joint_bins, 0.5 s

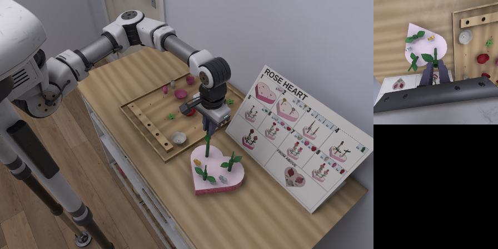R joints 3 95 84 107 83 94 86, 502 -401 193, 0 0 -100, 29 96 0, 14. Torso joints 690. Base. Camera 3 -637 858, 55 35 -76, 54 -84 0

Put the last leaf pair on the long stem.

128 125 133 129 133 124 128 0 128 128 128 128
